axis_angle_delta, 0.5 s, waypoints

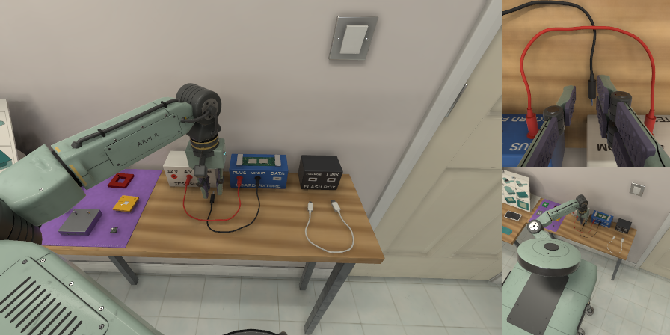R 672 105 61, 0 0 -100, 3 100 0, 24. Base. Head 0 41. Camera 240 0 516, 75 0 -66, 0 -100 0

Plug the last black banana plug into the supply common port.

position: 0.0 1.0 -1.6; rotation: 0.98 0.00 0.18 0.1
base: 0.0 0.0 0.0
head: -0.1 0.0
